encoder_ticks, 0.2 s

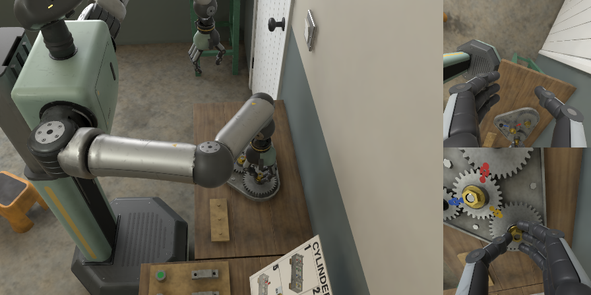R joints 95 17 -107 85 -74 2 163, 568 -72 62, 5 -1 -100, 100 -8 6, 15, tips 0 -17 145, 23 9 145, 0 16 147, -23 9 145. L joints 135 66 -127 129 -83 16 -13, 400 339 194, 0 0 -100, 95 31 0, 60, tips 0 40 145, 23 -38 147, 0 -38 147, -23 -38 147. Torso joints 710. Base. Camera 432 -778 1093, 1 62 -78, 100 -2 -1
3125,2239,833,3020,1203,2075,3908,15,0,-17,145,23,9,145,0,16,147,-23,9,145,3579,2801,606,3519,1100,2229,1895,60,0,40,145,23,-38,147,0,-38,147,-23,-38,147,710,0,0,2048

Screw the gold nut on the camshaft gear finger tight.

3120,2235,837,3012,1198,2072,3937,0,0,-5,141,23,7,144,0,6,144,-23,7,145,3576,2800,604,3518,1103,2226,1895,59,0,40,145,23,-38,146,0,-37,147,-23,-38,147,710,0,0,2048
